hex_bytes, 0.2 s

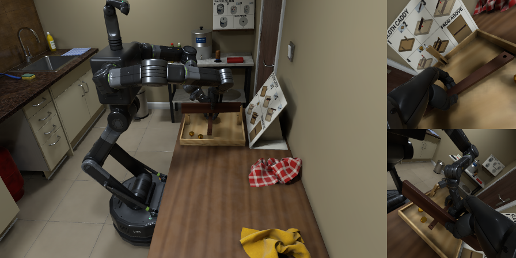R 65 603 1156, -8 99 8, -16 -9 98, 4, tips 16 35 124, 23 54 125, 4 54 125, -12 51 121, -27 51 109. L 64 775 1340, 1 100 0, -100 1 10, 18, tips 15 -33 123, 23 -66 125, 6 -66 125, -10 -43 56, -22 -42 51. Base. Camera 833, -2 54 84, 100 4 0

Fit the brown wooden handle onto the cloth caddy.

800800800800800800FFF8008008008008008008008008008008008008008008007207B174C7E780D8B8F67800800800800800800800800800800800800800800800800800800
